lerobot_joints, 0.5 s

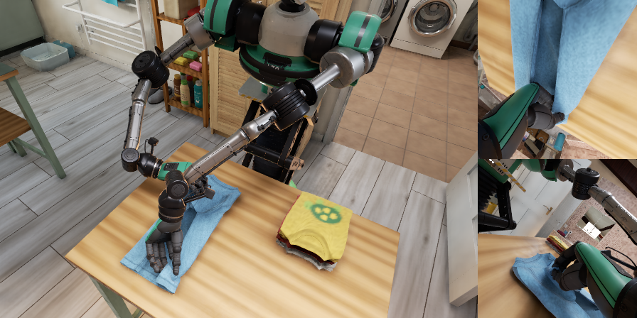R joints 57 40 -73 70 142 -75 -107, 431 -72 39, -20 57 -80, -27 75 60, 0, tips 16 45 121, 20 58 125, 5 55 124, -13 52 122, -28 53 109. L joints 87 -20 -148 19 -67 45 111, 683 8 26, 63 58 -52, 2 65 76, 0, tips 16 -41 125, 24 -52 126, 4 -49 126, -13 -47 122, -28 -49 109. Torso joints 245. Base. Camera 922 263 745, -65 -29 -70, -46 89 6
{"right_j1.pos": 56.7, "right_j2.pos": 39.8, "right_j3.pos": -73.0, "right_j4.pos": 70.2, "right_j5.pos": 142.3, "right_j6.pos": -75.3, "right_j7.pos": -106.7, "right_grip.pos": 0, "right_thumb_x.pos": 16.2, "right_thumb_y.pos": 45.4, "right_thumb_z.pos": 121.1, "right_index_x.pos": 20.3, "right_index_y.pos": 58.4, "right_index_z.pos": 125.4, "right_middle_x.pos": 4.5, "right_middle_y.pos": 54.8, "right_middle_z.pos": 124.1, "right_ring_x.pos": -12.6, "right_ring_y.pos": 51.8, "right_ring_z.pos": 121.8, "right_little_x.pos": -28.0, "right_little_y.pos": 53.4, "right_little_z.pos": 109.1, "left_j1.pos": 86.6, "left_j2.pos": -20.2, "left_j3.pos": -147.7, "left_j4.pos": 19.0, "left_j5.pos": -66.8, "left_j6.pos": 45.1, "left_j7.pos": 110.6, "left_grip.pos": 0, "left_thumb_x.pos": 16.1, "left_thumb_y.pos": -40.8, "left_thumb_z.pos": 124.8, "left_index_x.pos": 23.8, "left_index_y.pos": -51.6, "left_index_z.pos": 126.1, "left_middle_x.pos": 4.1, "left_middle_y.pos": -49.4, "left_middle_z.pos": 126.0, "left_ring_x.pos": -12.7, "left_ring_y.pos": -47.5, "left_ring_z.pos": 122.0, "left_little_x.pos": -27.8, "left_little_y.pos": -49.1, "left_little_z.pos": 109.5, "t1.pos": 245.0, "forward.pos": 0.0, "left.pos": 0.0, "turn_left.pos": 0.0}

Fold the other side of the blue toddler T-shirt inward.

{"right_j1.pos": 56.1, "right_j2.pos": 39.1, "right_j3.pos": -72.7, "right_j4.pos": 68.7, "right_j5.pos": 142.9, "right_j6.pos": -76.3, "right_j7.pos": -107.5, "right_grip.pos": 0, "right_thumb_x.pos": 17.4, "right_thumb_y.pos": 60.4, "right_thumb_z.pos": 113.9, "right_index_x.pos": 19.9, "right_index_y.pos": 44.4, "right_index_z.pos": 120.2, "right_middle_x.pos": 4.8, "right_middle_y.pos": 50.1, "right_middle_z.pos": 121.8, "right_ring_x.pos": -12.6, "right_ring_y.pos": 52.1, "right_ring_z.pos": 121.8, "right_little_x.pos": -27.9, "right_little_y.pos": 53.4, "right_little_z.pos": 109.1, "left_j1.pos": 84.9, "left_j2.pos": -21.2, "left_j3.pos": -147.7, "left_j4.pos": 16.1, "left_j5.pos": -67.5, "left_j6.pos": 46.3, "left_j7.pos": 109.7, "left_grip.pos": 0, "left_thumb_x.pos": 18.0, "left_thumb_y.pos": -68.1, "left_thumb_z.pos": 112.3, "left_index_x.pos": 19.3, "left_index_y.pos": -34.6, "left_index_z.pos": 118.7, "left_middle_x.pos": 4.7, "left_middle_y.pos": -41.8, "left_middle_z.pos": 121.6, "left_ring_x.pos": -12.7, "left_ring_y.pos": -47.4, "left_ring_z.pos": 122.0, "left_little_x.pos": -27.8, "left_little_y.pos": -49.5, "left_little_z.pos": 109.5, "t1.pos": 245.0, "forward.pos": 0.0, "left.pos": 0.1, "turn_left.pos": 0.0}
